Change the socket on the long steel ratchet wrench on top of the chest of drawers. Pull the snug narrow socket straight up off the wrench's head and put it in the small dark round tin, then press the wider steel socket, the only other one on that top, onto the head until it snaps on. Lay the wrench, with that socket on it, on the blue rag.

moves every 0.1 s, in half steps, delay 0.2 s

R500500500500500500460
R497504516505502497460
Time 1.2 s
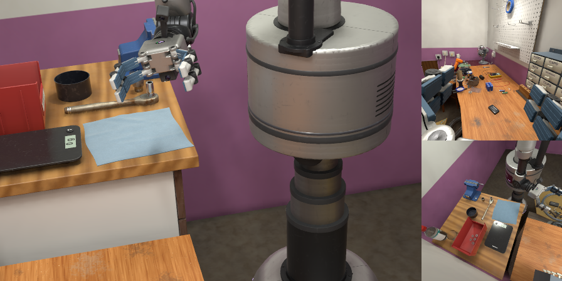C529 R466625523484507401403519517120e481539589

R494512538511506494460
R490518565520510490500
R488524585527512487500
R488526596532514484460
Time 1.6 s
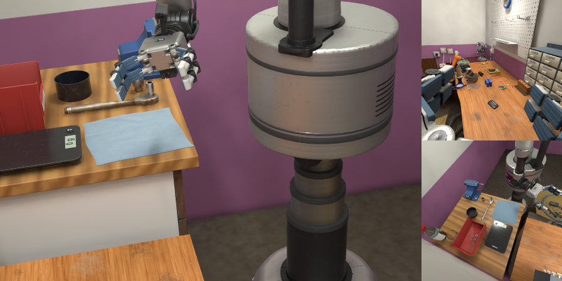C529 R465627530481515403405521522117e482536594

R487528600532516482460
R485528599532516482460
R485530599532514484466
R485530601534514485500
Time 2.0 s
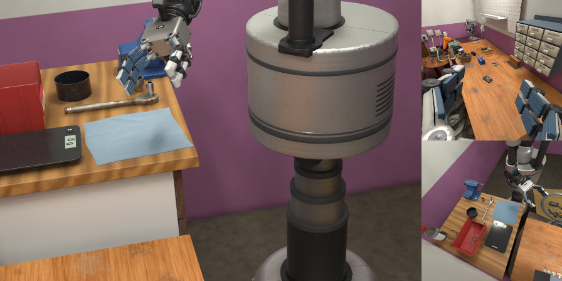C529 R462632550474537411411526537085e487527608

R485532599534516485500
R485530599534516483500
R485530599532516482500
R485530601532516482500
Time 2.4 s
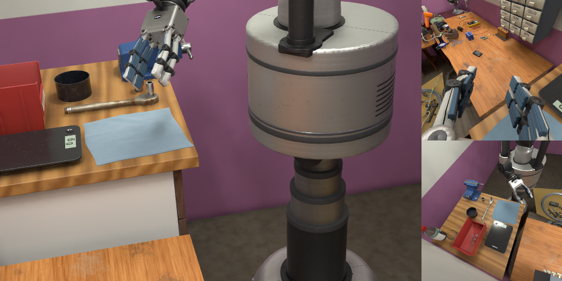C529 R460639570471559424418526551060e494520618

R485532601534514485500
R485532601534514485500
R485530601534516485500
R484530603534516483500
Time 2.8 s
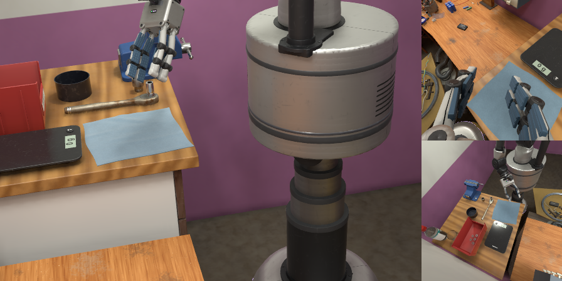C529 R458645591472577442427522564060e499517623

R484532603534516483500
R485532601534516485500
R485532601534516485500
R487530601534516483500
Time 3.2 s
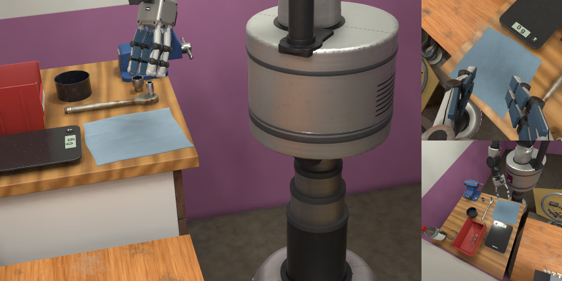C529 R455651612477590464437515576060e500517627

R484532603534516483500
R485528591530514486500
R490522569522510490500
R493514543516506493500
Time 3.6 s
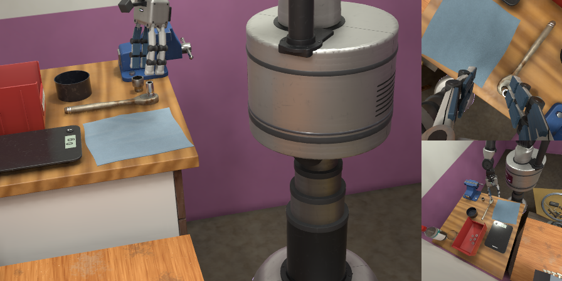C529 R453657632486598486446504584060e497520630

R496506520509504498500
hold
hold
hold
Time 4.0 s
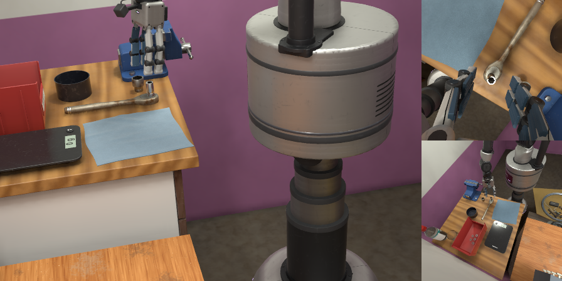C529 R452659637488599493449500586060e495522631

R496510497504500493470
R493522494507500487500
R489534492512500480500
R489540494515500479500
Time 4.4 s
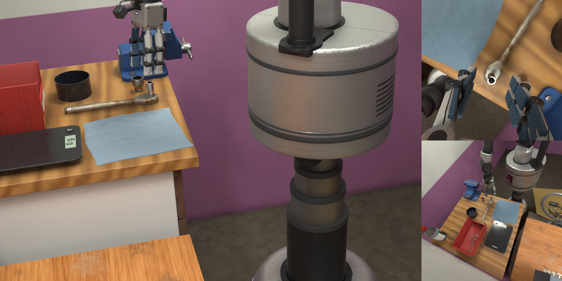C529 R452661637492600495449501586055e492524630

R491550496512500484500
R492558498506500491500
R496552499503500496500
R498540500
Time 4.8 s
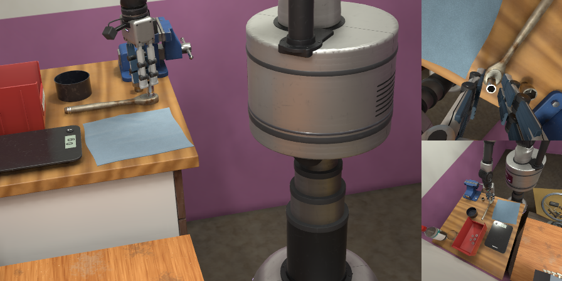C529 R450671636504600502449500586030e483533627

R502528498
R500518500
R500510500
hold
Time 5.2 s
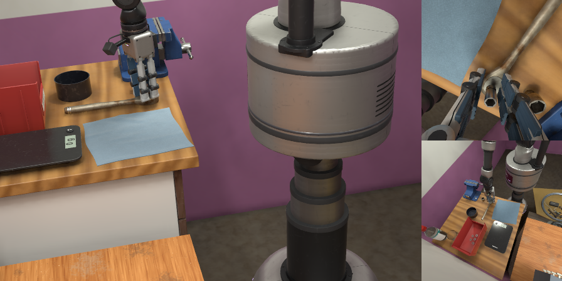C529 R450677636504600503449500586030e479538628

hold
R500504498500500498469
hold
hold
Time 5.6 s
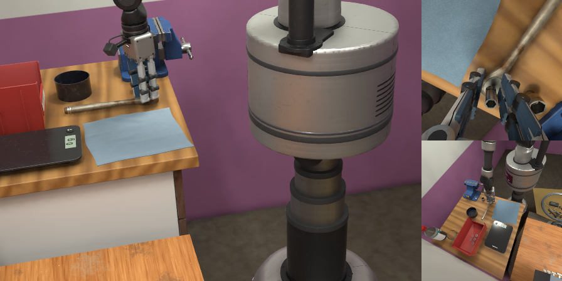C529 R450677636504600503449499586030e479538628

hold
hold
hold
hold
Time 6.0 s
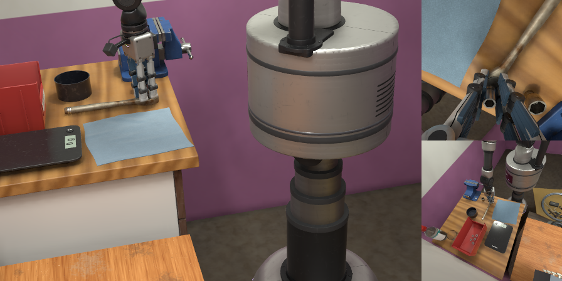C529 R449677636504600503449499586018e479538627

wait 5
R500504500501498496500
R500504500504498493500
R500504498504498489500
R500504498507500485500
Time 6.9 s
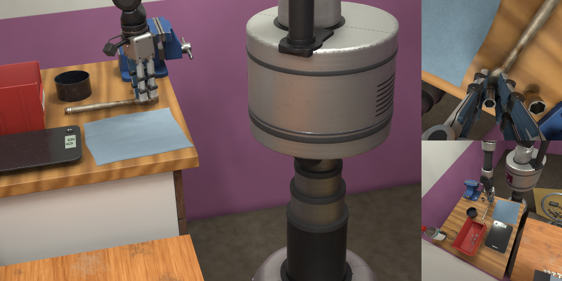C529 R449677636505600504449499586018e479538627

R502504500510500484500
R502502500510500482500
R502500498507500485500
R504494501
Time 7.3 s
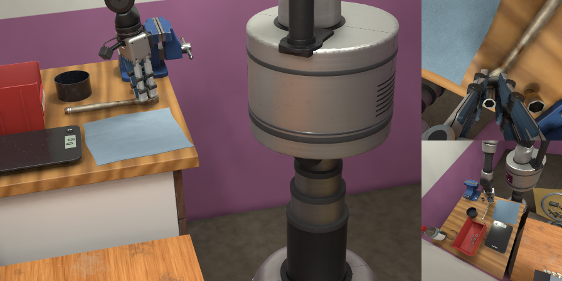C529 R449676636513599509449499586018e477540624

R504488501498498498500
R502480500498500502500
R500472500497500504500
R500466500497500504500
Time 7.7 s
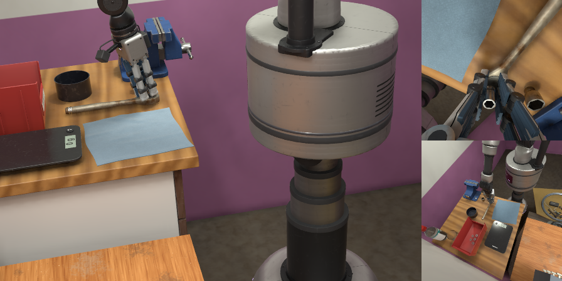C529 R449675636517598510449500586018e477539624

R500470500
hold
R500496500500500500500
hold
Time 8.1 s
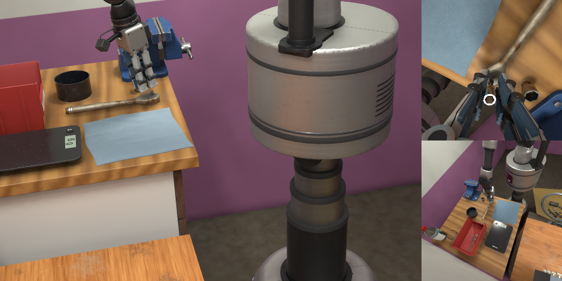C529 R450669636515598509449500586019e481535624

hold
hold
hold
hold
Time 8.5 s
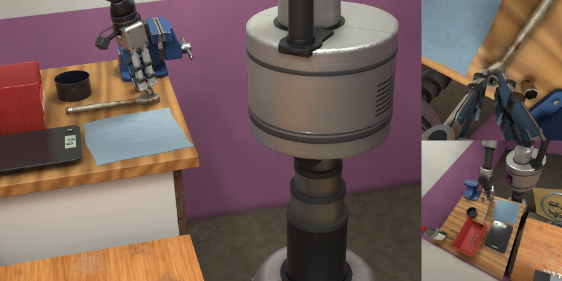C529 R449669636515598509449500586019e481535624

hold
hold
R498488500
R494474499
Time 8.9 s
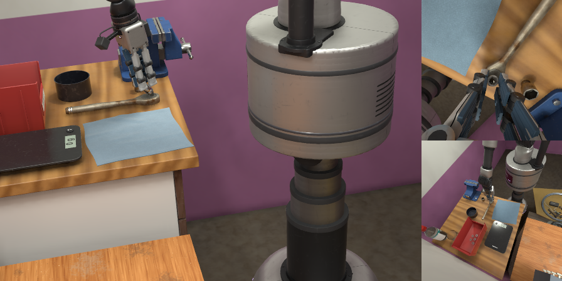C529 R449669636515598509449500586018e481535624

R484458501500500502500
R468452506499502504500
R446466515493506515500
R423484527486508526500
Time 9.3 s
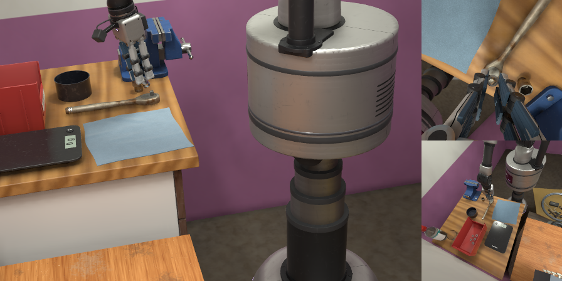C529 R446662636514599509449500586018e484531624

R407498536483510533500
R395500541482512535500
R389502542482512537500
R391502542484512538500
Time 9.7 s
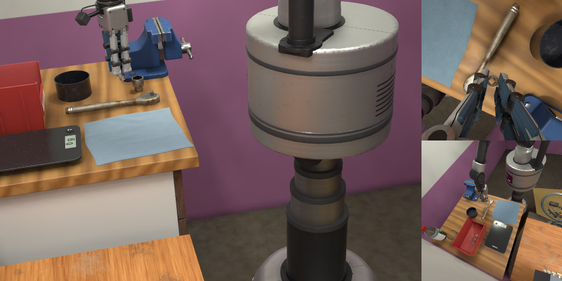C529 R429660642494600498455499590018e484533631

R391500542484512538500
R395500541484510538500
R411500534485508532500
R433500527489508524500
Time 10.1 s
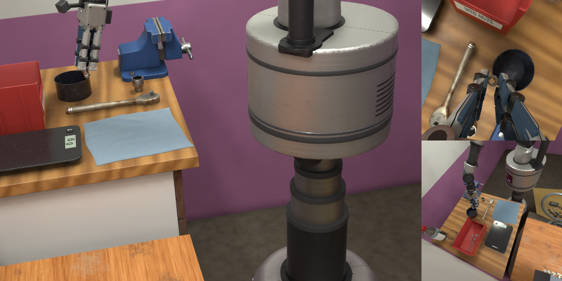C529 R407660651470595488463499593018e480540639

R464500515
R489500506499502506500
R498500500
hold
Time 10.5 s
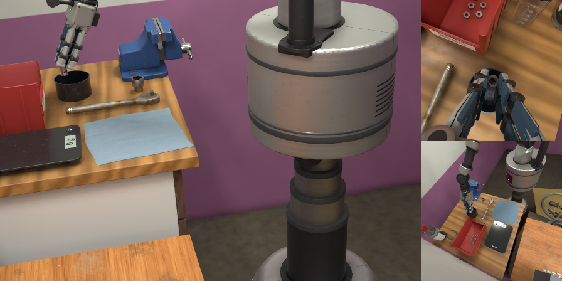C529 R398660655459590485466500594018e479545642

hold
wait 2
R500500498
hold
hold
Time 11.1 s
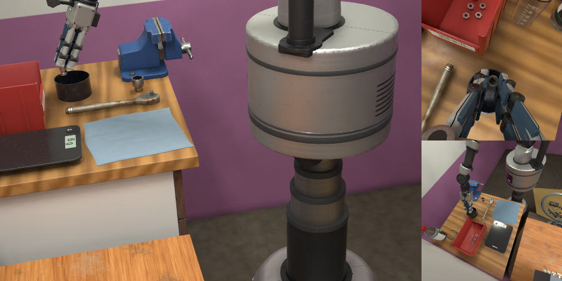C529 R398660655459590485466500594018e479545642

R500500500
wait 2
R502526500
R504552503
R505566503
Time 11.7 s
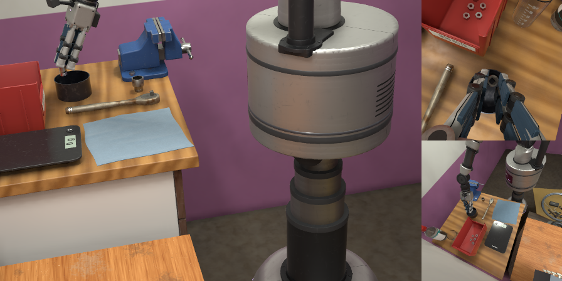C529 R398661655459590485466500594018e478545642

R504560503
R504546501
R500532500
R498516502
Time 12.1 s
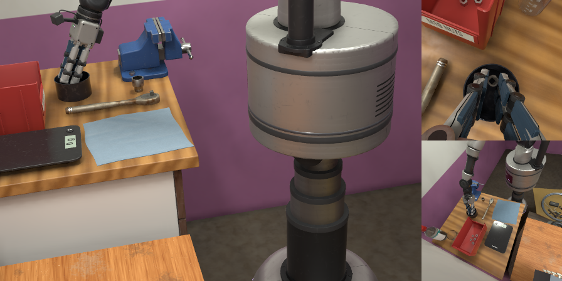C529 R399674655459590485466500594018e475553644

R500506500
hold
hold
R502504500500500498514
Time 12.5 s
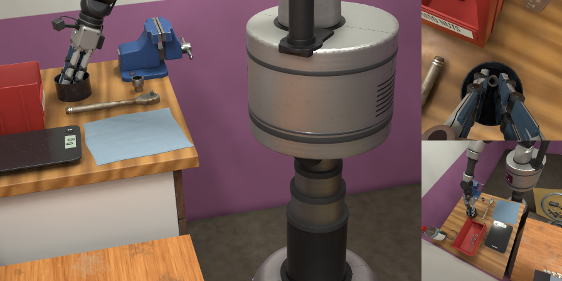C529 R399675655458590485466500594018e474555645

R502504500500500498505
hold
hold
R500500498
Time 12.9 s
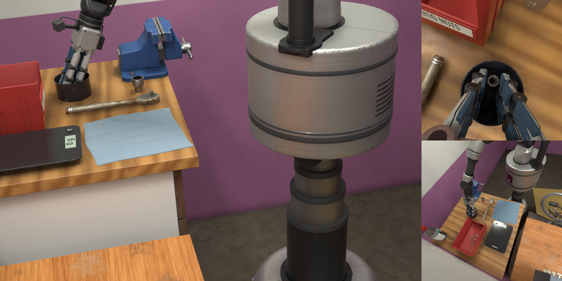C529 R399676655459590485466500594023e474555645

hold
R500490500
R500470500
R500442500
R504418499
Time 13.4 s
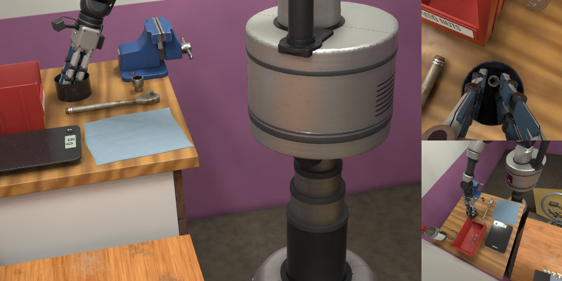C529 R399673655459590485466500594023e475553644

R527422498500502502500
R568452496497506505500
R601488497496508507500
R611506499496510507500
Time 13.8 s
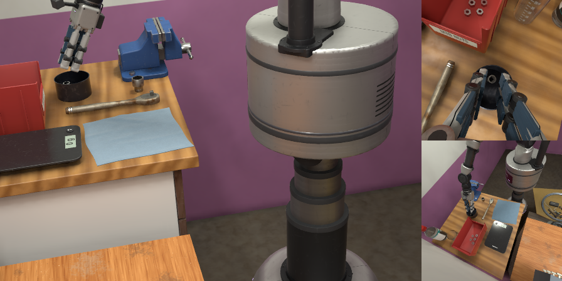C529 R405660654457589485468500595023e482540643

R609514496496510507500
R614518493496508507500
R609516496498508508500
R588512498501508506500
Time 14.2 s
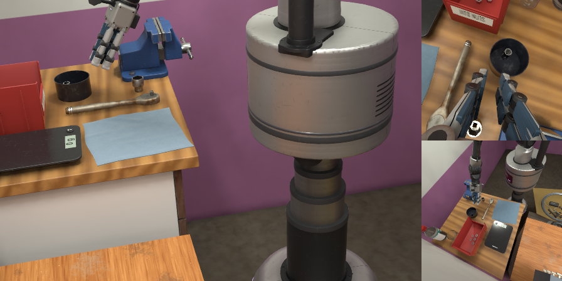C529 R428661653451586486474500597023e490532645

R560508498
R527506498500502500500
hold
hold
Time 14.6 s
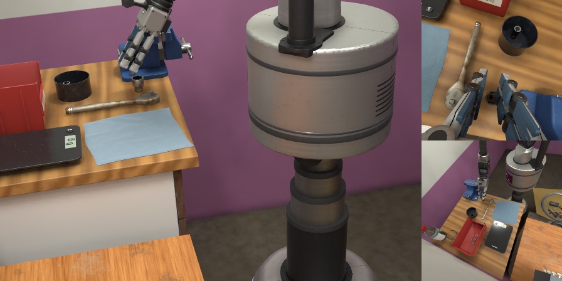C529 R441663653447584489478499598023e494530648

hold
R499522512500500500523
R499546522
R500560520
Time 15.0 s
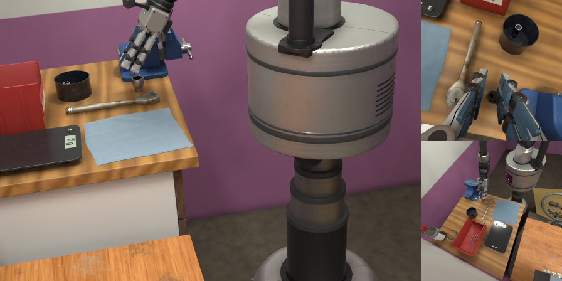C529 R441664653447584489478499598023e493531649

R499556512
R502544502
R500530500
R500516500500502500500
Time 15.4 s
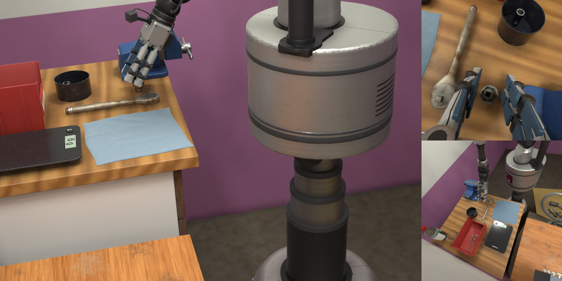C529 R441676656447584488478500598046e488541655

hold
hold
hold
hold
hold
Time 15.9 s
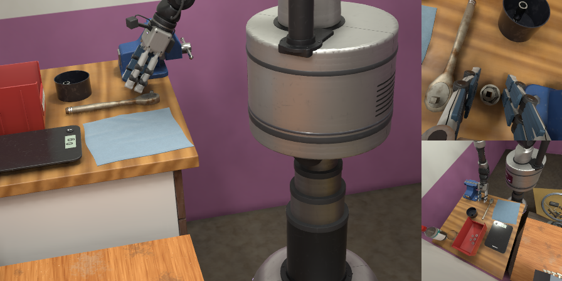C529 R441678656447584489479500598046e487543655

R500500502
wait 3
R500498500500500500460
R500498500500500500460
R500500500500500500460
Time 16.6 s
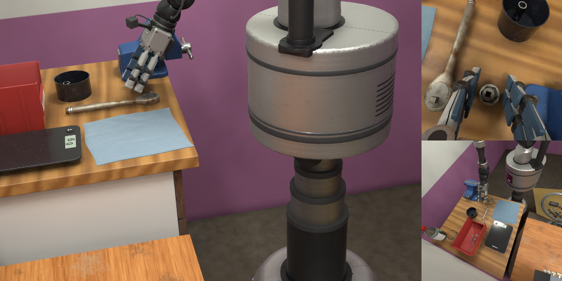C529 R441678656447584489479500598046e487543655

R500500500500500500460
R500500500500500500465
hold
hold
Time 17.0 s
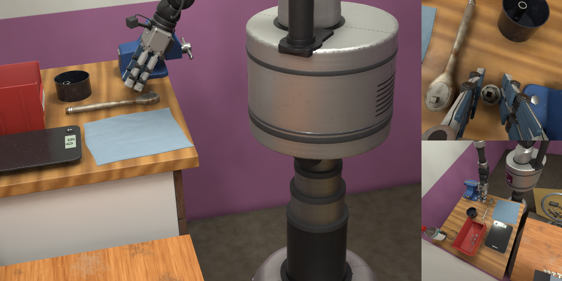C529 R441677656447584489479500598030e487543655

hold
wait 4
R500490500
R500472500
R505450495498500498500
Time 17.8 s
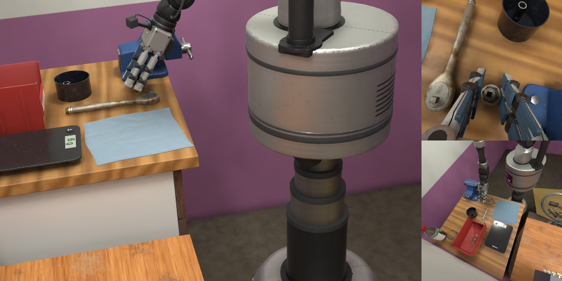C529 R441677656447584489479500598030e487542655

R518434483495498495500
R536440465490496488500
R561466441485496476500
R569492435483496474500
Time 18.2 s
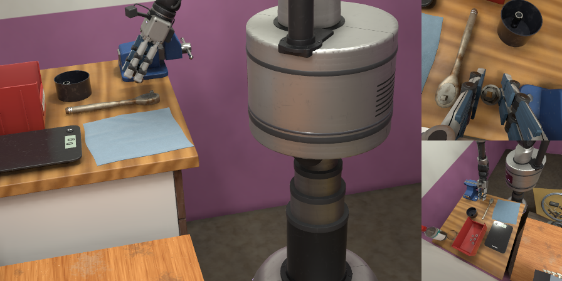C529 R443667654449585487478502598030e494531650

R561504443485496476500
R541508462489496483500
R520506482
hold
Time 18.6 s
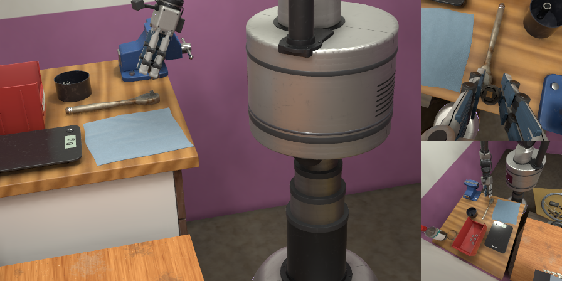C529 R455665643464590477477516596030e496527647

hold
hold
R477508493
R458516485
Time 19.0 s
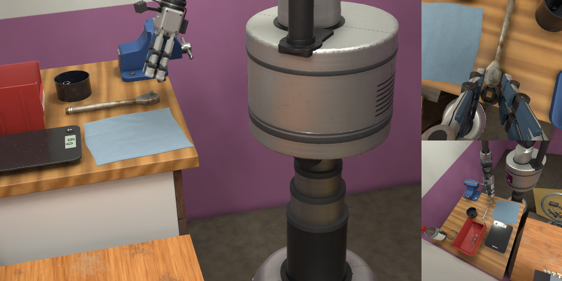C529 R457665641466591475477518596030e496527647

R458522485
R473518490
hold
hold
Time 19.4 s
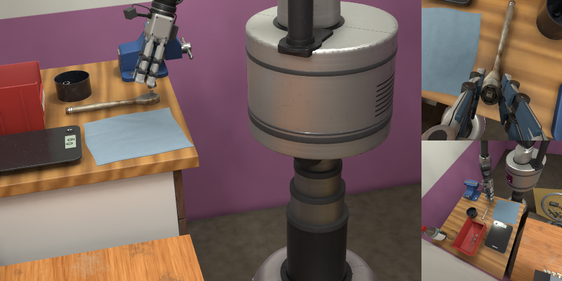C529 R449669639466591475477518596030e490531645

R500500500
hold
R500500500
R500502500
R500508500
